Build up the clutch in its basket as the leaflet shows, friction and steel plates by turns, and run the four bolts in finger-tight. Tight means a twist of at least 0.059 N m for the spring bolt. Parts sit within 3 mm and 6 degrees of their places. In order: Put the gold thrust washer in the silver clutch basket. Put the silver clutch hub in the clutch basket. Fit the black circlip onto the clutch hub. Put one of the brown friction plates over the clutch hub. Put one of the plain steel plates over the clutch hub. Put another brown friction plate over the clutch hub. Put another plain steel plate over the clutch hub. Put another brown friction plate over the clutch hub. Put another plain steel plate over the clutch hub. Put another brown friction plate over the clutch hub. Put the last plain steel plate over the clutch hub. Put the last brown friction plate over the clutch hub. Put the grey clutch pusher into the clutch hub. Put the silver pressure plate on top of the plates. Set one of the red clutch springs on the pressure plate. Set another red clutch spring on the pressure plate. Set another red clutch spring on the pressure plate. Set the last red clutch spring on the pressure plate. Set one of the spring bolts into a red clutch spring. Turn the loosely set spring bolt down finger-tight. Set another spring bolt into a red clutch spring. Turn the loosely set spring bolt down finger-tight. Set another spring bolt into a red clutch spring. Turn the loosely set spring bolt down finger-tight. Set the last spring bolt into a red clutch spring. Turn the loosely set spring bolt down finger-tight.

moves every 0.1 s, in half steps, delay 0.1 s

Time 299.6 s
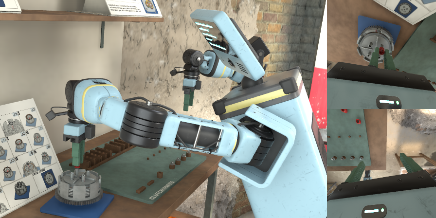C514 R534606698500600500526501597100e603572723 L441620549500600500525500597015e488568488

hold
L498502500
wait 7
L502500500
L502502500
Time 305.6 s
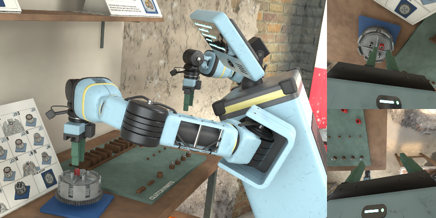C514 R534606698500600500526501597100e603573723 L441619549500600500524500597025e488567488

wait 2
B500499500
B500497500
B501495499
B501494498
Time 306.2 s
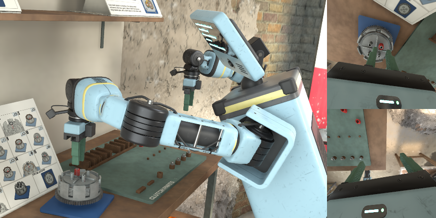C514 R534606698500600500526500597100e603573724 L441619549500600500524500597025e488567488

B501492498
B501491498
B501490498
B501490498
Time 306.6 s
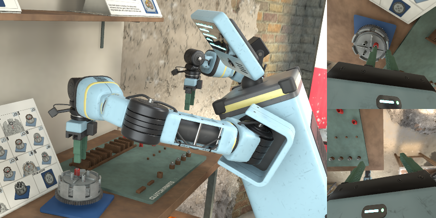C514 R535606701500600500526500597100e605573727 L442619553500600500525500597025e488567492

B501490498
B501491498
B501493498
B501494499
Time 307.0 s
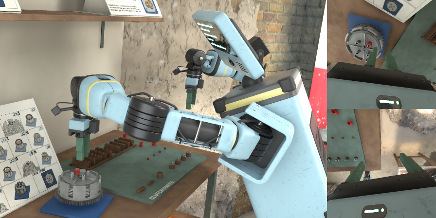C514 R537606707500600499527501596100e607573731 L443619559500600500525500597025e489567497

B501496499
B501497499
hold
hold
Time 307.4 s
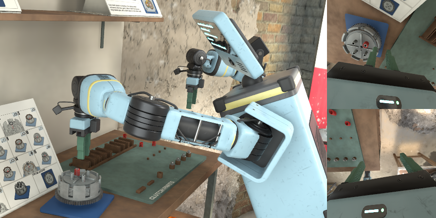C514 R538606709500600499527501596100e608573733 L443619561500600500526500597025e489567499

hold
hold
hold
hold
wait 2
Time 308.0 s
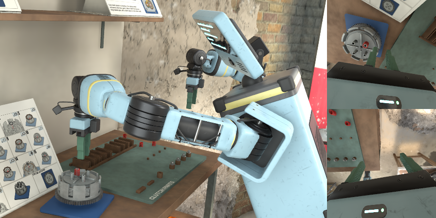C514 R538606708500600500527501596100e608573733 L443619561500600500526500597025e489567499

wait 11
B500498499
B499493497
B499486495
B498480493
B497475491
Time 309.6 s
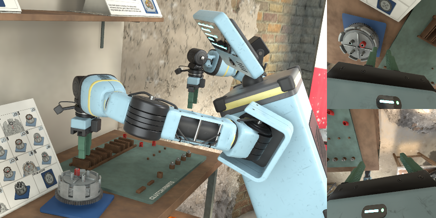C514 R540606711500600500528500596100e610573735 L444619565500600500527500596025e489567503

B497470490
B497467489
B497466488
B496465487
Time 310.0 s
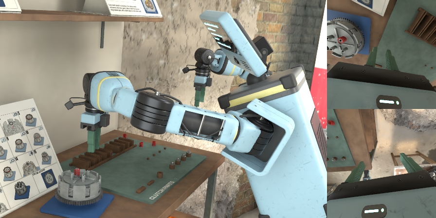C514 R548606722500600500530500595100e621573746 L449619578500600500529500596025e493567517

B496465487
B497467488
B497470489
B497473490
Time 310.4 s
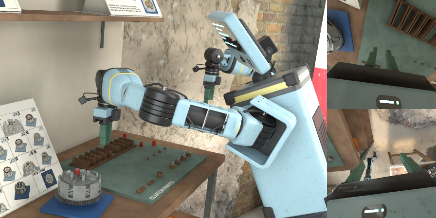C514 R563606739500600499534501594100e634573758 L457619600500600500533500594025e497567535

B498478492
B499484494
B499489496
hold
